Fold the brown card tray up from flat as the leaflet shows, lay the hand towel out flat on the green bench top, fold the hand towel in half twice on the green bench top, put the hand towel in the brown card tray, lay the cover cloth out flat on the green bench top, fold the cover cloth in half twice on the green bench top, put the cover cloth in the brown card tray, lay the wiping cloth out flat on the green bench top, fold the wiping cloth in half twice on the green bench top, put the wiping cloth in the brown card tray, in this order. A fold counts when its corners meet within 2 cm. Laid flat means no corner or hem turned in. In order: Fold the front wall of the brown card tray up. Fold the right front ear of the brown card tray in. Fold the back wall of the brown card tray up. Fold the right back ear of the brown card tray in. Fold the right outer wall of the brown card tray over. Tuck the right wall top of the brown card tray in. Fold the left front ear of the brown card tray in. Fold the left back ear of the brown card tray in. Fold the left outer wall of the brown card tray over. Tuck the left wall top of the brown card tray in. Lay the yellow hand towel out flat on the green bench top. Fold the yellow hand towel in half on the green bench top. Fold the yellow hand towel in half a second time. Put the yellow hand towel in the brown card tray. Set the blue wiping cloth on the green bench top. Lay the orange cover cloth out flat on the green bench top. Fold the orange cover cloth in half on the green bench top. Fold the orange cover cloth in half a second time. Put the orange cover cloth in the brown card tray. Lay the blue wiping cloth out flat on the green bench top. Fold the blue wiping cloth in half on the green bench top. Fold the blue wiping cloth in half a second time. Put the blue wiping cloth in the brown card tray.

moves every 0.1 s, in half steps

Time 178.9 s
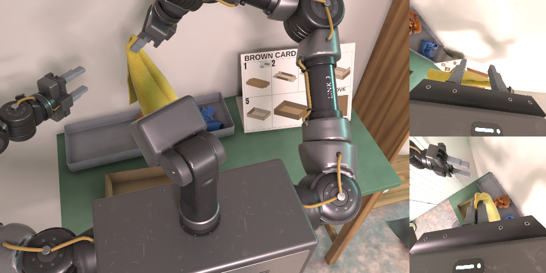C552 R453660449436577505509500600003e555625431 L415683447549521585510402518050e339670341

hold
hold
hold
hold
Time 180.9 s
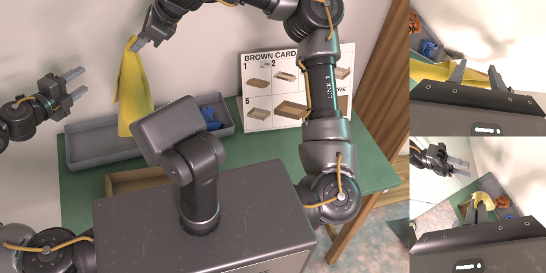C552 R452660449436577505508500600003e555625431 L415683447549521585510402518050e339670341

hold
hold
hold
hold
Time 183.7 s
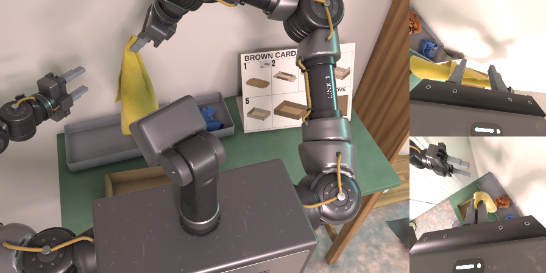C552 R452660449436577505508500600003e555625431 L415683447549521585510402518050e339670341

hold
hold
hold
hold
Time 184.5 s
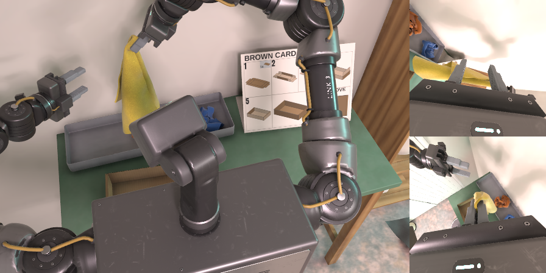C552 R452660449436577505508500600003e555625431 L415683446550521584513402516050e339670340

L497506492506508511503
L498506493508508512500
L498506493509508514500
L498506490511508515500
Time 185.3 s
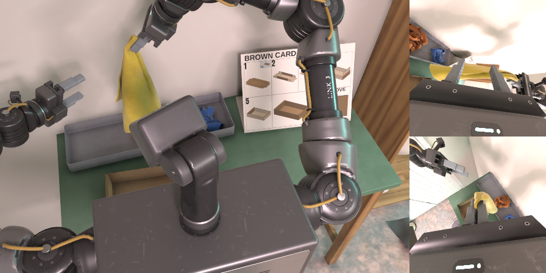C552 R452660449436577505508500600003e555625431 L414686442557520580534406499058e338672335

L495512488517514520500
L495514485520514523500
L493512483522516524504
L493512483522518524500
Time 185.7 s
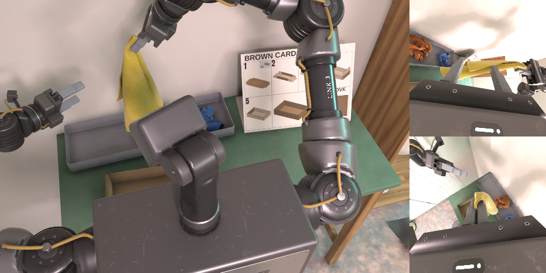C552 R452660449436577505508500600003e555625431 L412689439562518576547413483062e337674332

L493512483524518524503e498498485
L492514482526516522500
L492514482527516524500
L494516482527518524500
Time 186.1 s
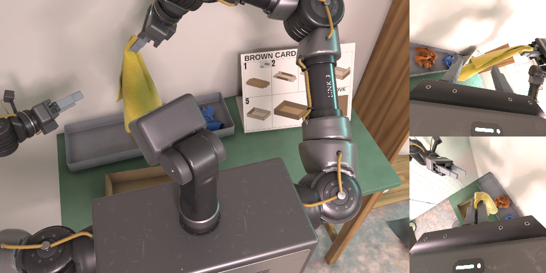C552 R452660449436577505508500600003e555625431 L411692436568516572557427463065e337674328

L494514482528518522505
L492514482528516519500
L492516482528514519500
L493514483528514519500
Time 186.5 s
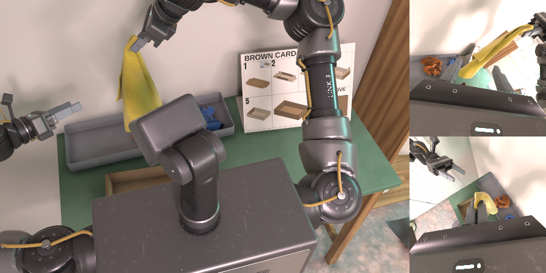C552 R452660449436577505508500600003e555625431 L409694433573513567561443445070e337675326

L493514483528514519504
L495512485528514516500
L495512485527512515500
L493512486524510513500
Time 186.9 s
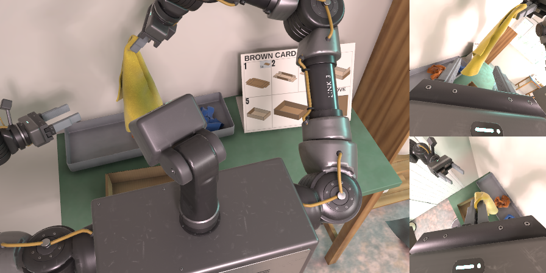C552 R452660449436577505508500600003e555625431 L408697429578510562561466428074e337677324

L495510488522508511503
L496508489522508511500
L496508489521508510500
L495508490519506509500
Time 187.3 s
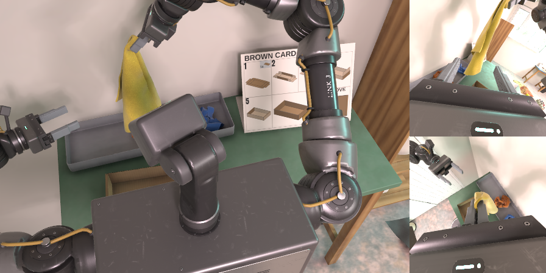C552 R452660449436577505508500600003e555625431 L407699427581507558559483421077e337678323

L497508492515506507500
L498506493515506507500
L500506494513506506503
L501506493513504506500
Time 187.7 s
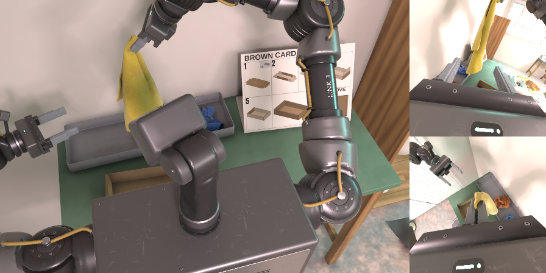C552 R452660449436577505508500600003e555625431 L406701425583505556556494417078e337678323

L500504494512504505500
L500502494509502502500
hold
hold
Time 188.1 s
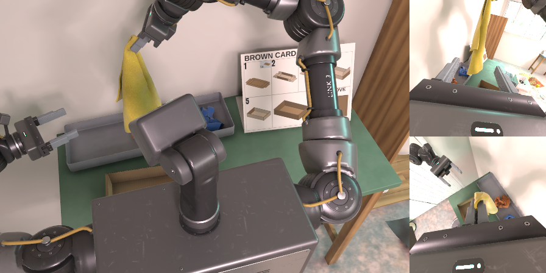C552 R452660449436577505508500600003e555625431 L406701424584503555555500416080e337679323

hold
hold
hold
hold
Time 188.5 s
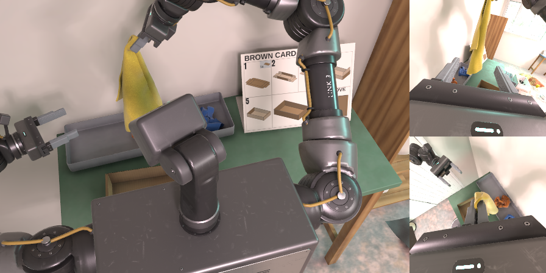C552 R452660449436577505508500600003e555625431 L406701424584503555555500416080e337679323

hold
hold
hold
hold
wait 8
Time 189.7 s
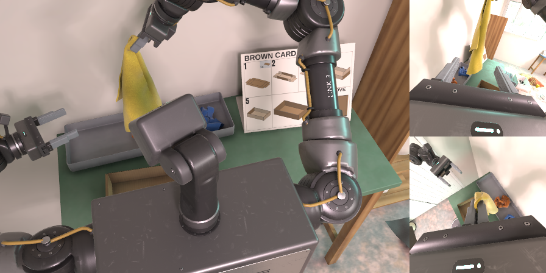C552 R452660449436577505508500600003e555625431 L406701424584503555555500416080e337679323

hold
hold
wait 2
R501500498498504499500 L508502499499496502496
R500500500498508496500 L520508499499490502490
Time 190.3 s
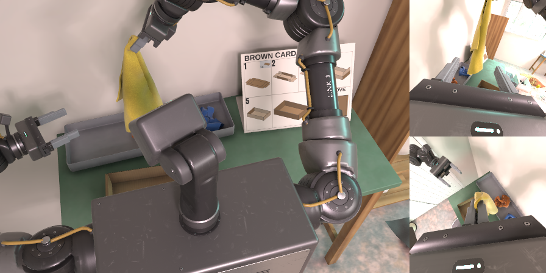C552 R452660449436577505509501600003e555624431 L406701424583504555555500417080e337679323

R498500499498510496500 L535512499499484502500
R500498497498510496500 L544514498500480500493
R501500498498512496500 L548514499500478500500
R503500500497516495500 L545516500500478500497e502510513
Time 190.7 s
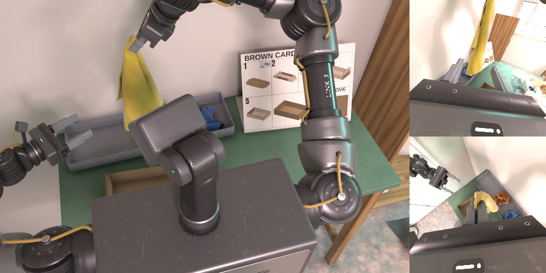C552 R452660449440579510518501598003e553623430 L416705424574504567567500426060e337681323

R502500501497518495500 L538512499501480498500
R500500500495520493500 L527508500501486498500
R501500498495522493500 L514506499500492500500
R500498497495524493500e483474483 L506502500
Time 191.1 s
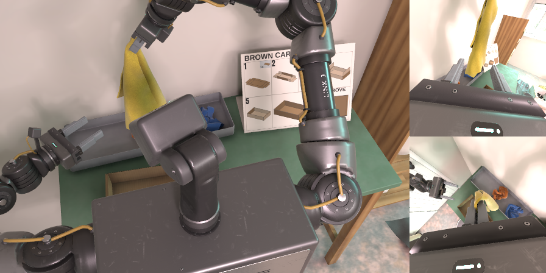C552 R453660449445582515532504595003e549620428 L420706424568504573573500432060e337683325

R498498499497526495500e484466476
R500498500498528493500
R501500498498530493500e477470475
R500498500498530496500e477468472
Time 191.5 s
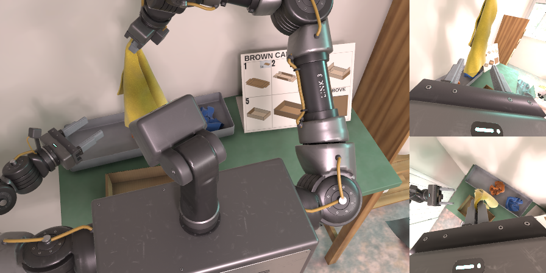C552 R452660448453585524550504587003e545614423 L420706424568504573573500432060e337683325

R500500500498532496500
R500500500500532494500e474474472
R500498500501530496500e474470469
R500500500501530496500
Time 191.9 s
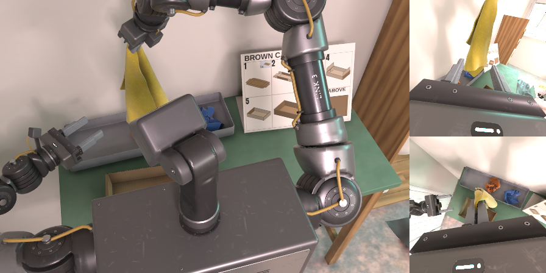C552 R452660449461586533567502574003e540608418 L420706424568504573573500432060e337683325

R501500498501528498500e475478471
R501500498501526498500e478476470
R503500500503524500500
R503500500503522500500
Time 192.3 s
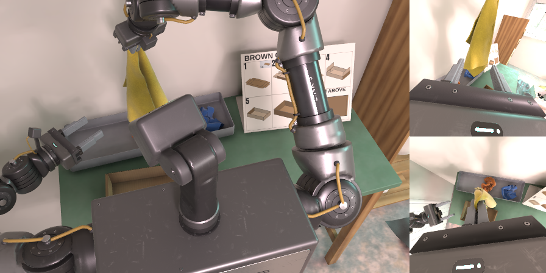C552 R452660448468586540579501561003e536604412 L420706424568504573573500432060e337683325

R500500500503520500500e480490480
R500498500503518500500 L500500500
R500498500503516500500e484486478
R501498498502514501500
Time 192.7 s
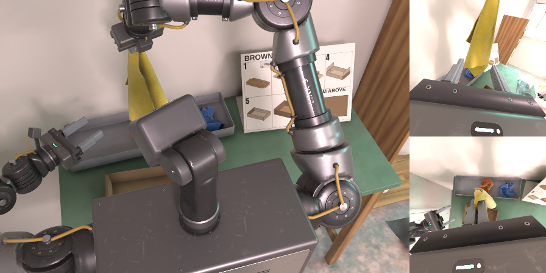C552 R452660448473585545586500551003e532602409 L420706424568504573573500432060e337683325

R501500498502514501500
R501500498502512501500
hold
hold
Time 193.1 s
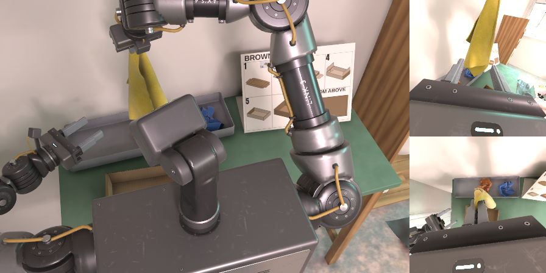C552 R452660448475585547589500546003e530601407 L420706424568504573573500432060e337683325

hold
hold
hold
hold
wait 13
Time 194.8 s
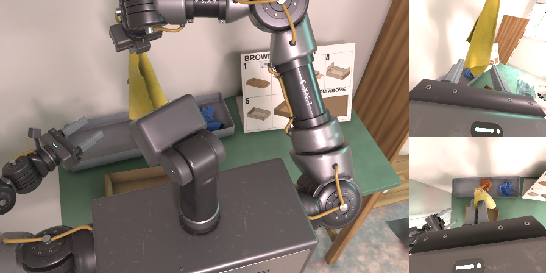C552 R452660448475585547589500546003e530601407 L420706424568504573573500432060e337683325

L496498510499506502503
L494496522497514503497
L494492532497520503500
L493490536497522503492
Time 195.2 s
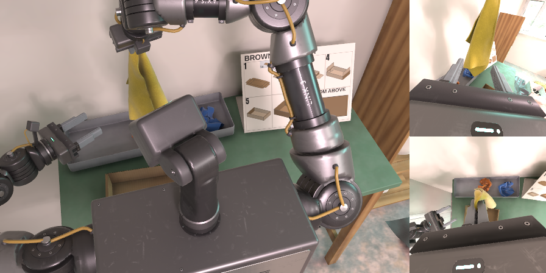C552 R452660448475585547589500546003e530601407 L419706428574506567568500426058e338682328

L496490541497526503500
L497490543497528503496
L501488548499530502500
L502490552500530497497
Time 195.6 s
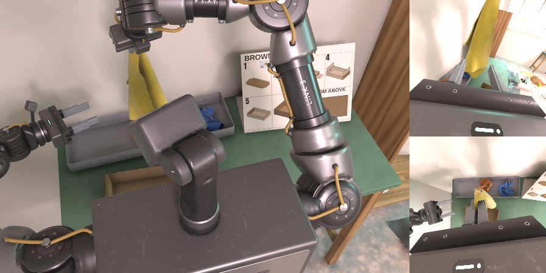C552 R452660448475585547589500546003e530601407 L418704436585508552552500415051e340681339

L507490556501530496500
L511492555502528494496
L517490554502524494500
L520494550502520494496
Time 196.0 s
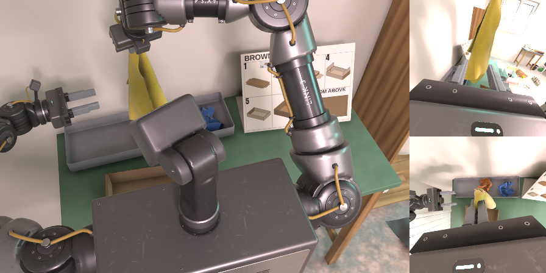C552 R452660448475585547589500546003e530601407 L420702447594504534534499406044e346683356

L523494544504514495500
L524496539504510495500
L524496534
L526498528500502497496
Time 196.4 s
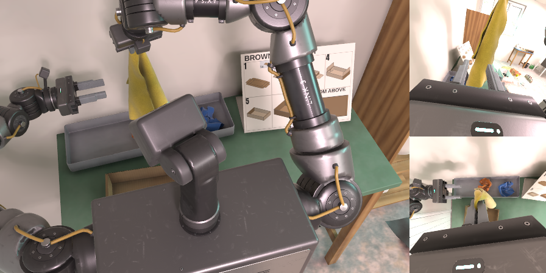C552 R452660448475585547589500546003e530601407 L425701456596500526526500404040e353685368

L530500523
L537500522500500500500
L538500520
L537500516
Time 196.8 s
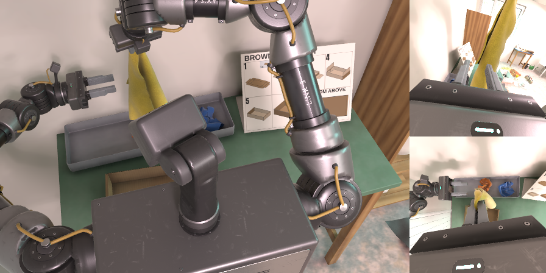C552 R452660448475585547589500546003e530601407 L432701460597500526526500403036e357686373

L522500508
L510500504500500500503
hold
hold
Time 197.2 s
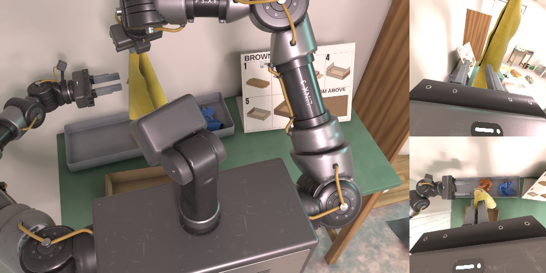C552 R452660448475585547589500546003e530601407 L435701462597500526526500403039e358686375

L498500499500500500495
hold
hold
hold
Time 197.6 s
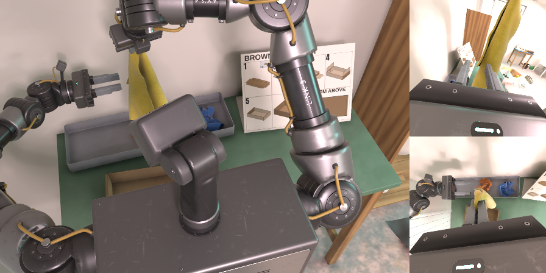C552 R452660448475585547589500546003e530601407 L434701462597500526526500403034e358686375

hold
hold
L501498498502500501496
L502498501512500505500
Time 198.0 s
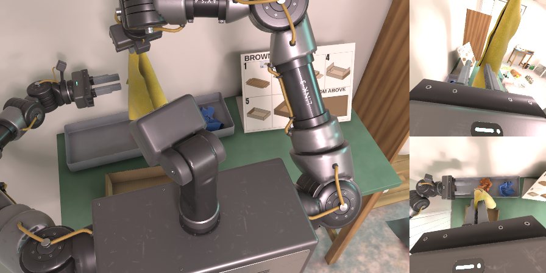C552 R452660448475585547589500546003e530601407 L434701462597500526526500403030e358686375

L503498505523500507496
L508500509532500509500
L512498511533500508500
L519500511522500506500
